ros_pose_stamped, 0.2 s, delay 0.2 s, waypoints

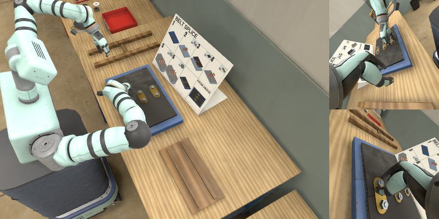R 445 17 909, 2 2 -100, 70 71 3, 16, tips 12 19 104, 13 60 105, 5 37 62. L 427 247 1000, 0 -1 -100, -43 90 -1, 17, tips 13 -19 104, 13 -60 105, 5 -36 62. Base. Camera 287 -716 1887, 25 50 -83, 90 -44 0
right_pose: {position: {x: 0.4446, y: 0.0167, z: 0.9088}, orientation: {x: 0.379, y: 0.925, z: 0.012, w: 0.006}}
right_gripper: {position: 0.0163}
right_thumb: {thumb_x: 0.0122, thumb_y: 0.0192, thumb_z: 0.1040}
right_index: {index_x: 0.0129, index_y: 0.0596, index_z: 0.1054}
right_middle: {middle_x: 0.0054, middle_y: 0.0366, middle_z: 0.0624}
left_pose: {position: {x: 0.4265, y: 0.2471, z: 1.0001}, orientation: {x: -0.220, y: 0.975, z: -0.003, w: 0.001}}
left_gripper: {position: 0.0173}
left_thumb: {thumb_x: 0.0130, thumb_y: -0.0186, thumb_z: 0.1042}
left_index: {index_x: 0.0126, index_y: -0.0605, index_z: 0.1052}
left_middle: {middle_x: 0.0054, middle_y: -0.0365, middle_z: 0.0621}
base: {forward: 0.0000, left: 0.0000, turn_left: 0.000}

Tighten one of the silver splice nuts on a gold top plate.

right_pose: {position: {x: 0.4455, y: 0.0160, z: 0.9085}, orientation: {x: 0.384, y: 0.923, z: 0.011, w: 0.005}}
right_gripper: {position: 0.0102}
right_thumb: {thumb_x: 0.0128, thumb_y: 0.0233, thumb_z: 0.1045}
right_index: {index_x: 0.0131, index_y: 0.0547, index_z: 0.1054}
right_middle: {middle_x: 0.0049, middle_y: 0.0364, middle_z: 0.0613}
left_pose: {position: {x: 0.4265, y: 0.2469, z: 1.0002}, orientation: {x: -0.218, y: 0.976, z: -0.002, w: 0.001}}
left_gripper: {position: 0.0180}
left_thumb: {thumb_x: 0.0133, thumb_y: -0.0181, thumb_z: 0.1041}
left_index: {index_x: 0.0124, index_y: -0.0612, index_z: 0.1052}
left_middle: {middle_x: 0.0054, middle_y: -0.0365, middle_z: 0.0616}
base: {forward: -0.0001, left: 0.0008, turn_left: 0.000}
